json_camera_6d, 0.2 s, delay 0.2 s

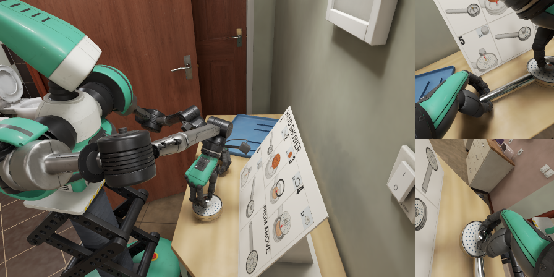R -5 183 775, 9 85 52, -64 45 -62, 19, tips 14 29 124, 25 64 125, 5 62 125, -10 42 57, -22 41 51. L 32 114 931, 0 98 22, -97 -5 22, 19, tips 15 -29 125, 24 -63 125, 6 -64 125, -10 -43 56, -22 -42 51. Base. Camera 611, -8 -84 -53
{"right": {"position": [-0.005, 0.183, 0.775], "rotation": [0.762, 0.282, -0.583, -0.642, 0.448, -0.622], "gripper": 0.019, "thumb": [0.014, 0.029, 0.124], "index": [0.025, 0.064, 0.125], "middle": [0.005, 0.062, 0.125], "ring": [-0.010, 0.042, 0.057], "little": [-0.022, 0.041, 0.051]}, "left": {"position": [0.032, 0.114, 0.931], "rotation": [-0.230, 0.212, -0.950, -0.973, -0.051, 0.224], "gripper": 0.019, "thumb": [0.015, -0.029, 0.125], "index": [0.024, -0.063, 0.125], "middle": [0.006, -0.064, 0.125], "ring": [-0.010, -0.043, 0.056], "little": [-0.022, -0.042, 0.051]}, "base": [0.000, 0.000, 0.000]}

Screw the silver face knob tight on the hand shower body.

{"right": {"position": [-0.006, 0.183, 0.774], "rotation": [0.073, 0.522, -0.850, -0.994, 0.107, -0.020], "gripper": 0.004, "thumb": [0.019, 0.052, 0.116], "index": [0.022, 0.052, 0.121], "middle": [0.005, 0.052, 0.120], "ring": [-0.011, 0.042, 0.057], "little": [-0.021, 0.041, 0.051]}, "left": {"position": [0.032, 0.114, 0.931], "rotation": [-0.231, 0.212, -0.950, -0.973, -0.052, 0.225], "gripper": 0.004, "thumb": [0.016, -0.045, 0.121], "index": [0.022, -0.051, 0.122], "middle": [0.006, -0.059, 0.124], "ring": [-0.011, -0.042, 0.056], "little": [-0.021, -0.041, 0.051]}, "base": [0.000, 0.000, 0.000]}
